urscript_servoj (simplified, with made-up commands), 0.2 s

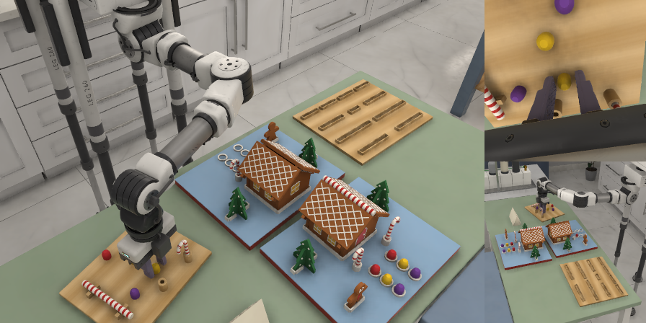R joints -9 95 93 82 85 87 92, 745 -308 27, 0 0 -100, -28 96 0, 27. Torso joints 555. Base. Camera 1234 -487 781, -56 47 -68, 65 76 0
servoj([-0.1630, 1.6558, 1.6289, 1.4258, 1.4806, 1.5242, 1.6037])
rq_move(192)
set_torso([0.555])
set_base([0.000, 0.000, 0.0000])

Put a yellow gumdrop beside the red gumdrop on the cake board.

servoj([-0.1601, 1.6557, 1.6291, 1.4212, 1.4784, 1.5271, 1.6057])
rq_move(248)
